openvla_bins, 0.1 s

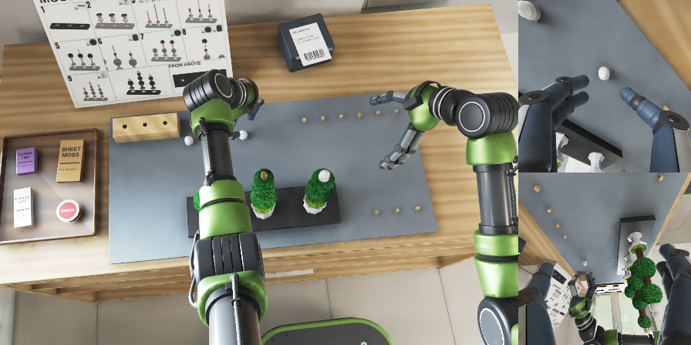R 257 -86 956, -50 34 80, 11 94 -33, 126, tips 0 -74 145, 12 73 146, -12 73 147. L -40 -118 1091, 1 34 94, 74 -64 22, 38, tips 0 28 145, 12 -27 147, -12 -27 146. Camera 1082, -1 -33 -94

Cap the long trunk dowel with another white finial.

128 128 128 128 128 128 254 128 128 128 128 128 128 128 128 128 129 129 132 128 128 128 77 128 128 128 128 128 128 128 128 128
